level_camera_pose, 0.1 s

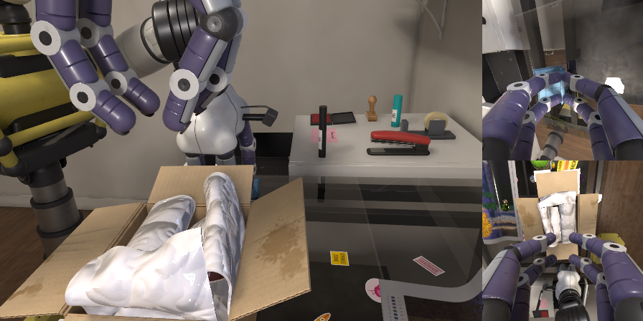R -85 74 333, 0 100 0, -98 0 18, 28, tips 30 -27 235, 29 27 234, -29 27 234, -29 -27 235. L -44 334 635, 10 94 32, -28 33 -90, 0, tips 29 9 235, 29 -14 234, -29 -13 235, -29 12 235. Camera 1125, -3 40 92, 100 7 0
R479519333500600500402500518028t500500500i500500500m500500500r500500500 L489584409510594532472533410000t500500500i500500500m500500500r500500500

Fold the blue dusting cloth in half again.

Ri500501500m500501500 L489584410510596527466529411000t500476488i500534483m500534482r500465481
